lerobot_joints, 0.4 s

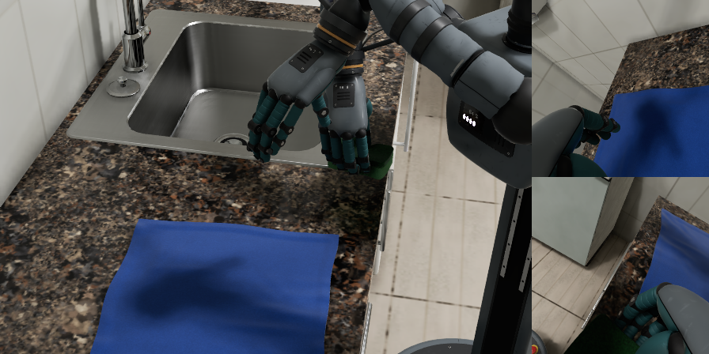R joints -21 130 38 135 128 -43 16, 291 -93 991, -27 2 -96, 68 71 -18, 44, tips 15 12 125, 21 72 125, 4 70 125, -13 67 122, -27 67 109. L joints 120 8 -79 76 81 -98 67, 476 -37 1138, 0 0 -100, -100 0 0, 96, tips 15 12 123, 21 -106 124, 4 -106 125, -13 -107 122, -28 -104 102. Torso joints 660. Camera 1029 753 1794, -43 -67 -61, -84 55 -1
{"right_j1.pos": -21.2, "right_j2.pos": 129.7, "right_j3.pos": 37.9, "right_j4.pos": 135.1, "right_j5.pos": 128.2, "right_j6.pos": -43.1, "right_j7.pos": 16.2, "right_grip.pos": 46, "right_thumb_x.pos": 15.4, "right_thumb_y.pos": 12.5, "right_thumb_z.pos": 124.9, "right_index_x.pos": 21.0, "right_index_y.pos": 72.2, "right_index_z.pos": 125.4, "right_middle_x.pos": 4.0, "right_middle_y.pos": 70.3, "right_middle_z.pos": 125.4, "right_ring_x.pos": -12.8, "right_ring_y.pos": 66.7, "right_ring_z.pos": 122.0, "right_little_x.pos": -27.4, "right_little_y.pos": 66.9, "right_little_z.pos": 109.3, "left_j1.pos": 120.0, "left_j2.pos": 8.1, "left_j3.pos": -79.1, "left_j4.pos": 76.0, "left_j5.pos": 80.7, "left_j6.pos": -97.9, "left_j7.pos": 66.7, "left_grip.pos": 100, "left_thumb_x.pos": 15.1, "left_thumb_y.pos": 12.0, "left_thumb_z.pos": 123.1, "left_index_x.pos": 21.1, "left_index_y.pos": -105.7, "left_index_z.pos": 124.2, "left_middle_x.pos": 4.0, "left_middle_y.pos": -106.2, "left_middle_z.pos": 125.3, "left_ring_x.pos": -12.5, "left_ring_y.pos": -106.9, "left_ring_z.pos": 121.5, "left_little_x.pos": -28.1, "left_little_y.pos": -104.4, "left_little_z.pos": 102.2, "t1.pos": 659.6}

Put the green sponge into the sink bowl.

{"right_j1.pos": -10.9, "right_j2.pos": 116.4, "right_j3.pos": 24.4, "right_j4.pos": 130.8, "right_j5.pos": 121.3, "right_j6.pos": -54.7, "right_j7.pos": 16.2, "right_grip.pos": 30, "right_thumb_x.pos": 14.7, "right_thumb_y.pos": 18.0, "right_thumb_z.pos": 124.6, "right_index_x.pos": 21.0, "right_index_y.pos": 69.9, "right_index_z.pos": 125.1, "right_middle_x.pos": 4.0, "right_middle_y.pos": 68.4, "right_middle_z.pos": 124.9, "right_ring_x.pos": -12.6, "right_ring_y.pos": 64.9, "right_ring_z.pos": 121.4, "right_little_x.pos": -27.3, "right_little_y.pos": 67.2, "right_little_z.pos": 109.3, "left_j1.pos": 120.0, "left_j2.pos": 8.1, "left_j3.pos": -79.1, "left_j4.pos": 76.0, "left_j5.pos": 80.7, "left_j6.pos": -97.9, "left_j7.pos": 66.7, "left_grip.pos": 100, "left_thumb_x.pos": 15.1, "left_thumb_y.pos": 12.0, "left_thumb_z.pos": 123.1, "left_index_x.pos": 21.1, "left_index_y.pos": -105.7, "left_index_z.pos": 124.2, "left_middle_x.pos": 4.0, "left_middle_y.pos": -106.2, "left_middle_z.pos": 125.3, "left_ring_x.pos": -12.5, "left_ring_y.pos": -106.9, "left_ring_z.pos": 121.5, "left_little_x.pos": -28.1, "left_little_y.pos": -104.4, "left_little_z.pos": 102.2, "t1.pos": 659.6}
